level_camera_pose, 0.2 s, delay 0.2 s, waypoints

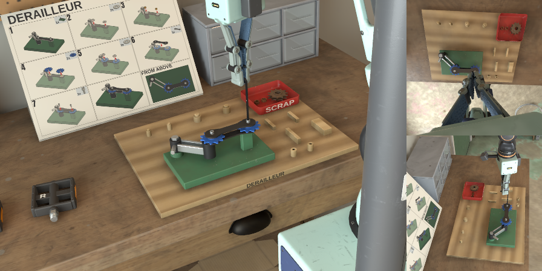R 28 482 970, 0 100 0, 76 0 65, 3. Base. Camera 1555, -5 53 84, 100 9 0
R507620492500600500576500565003 B500500500

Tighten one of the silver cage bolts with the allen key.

R506616492500600500576500565000
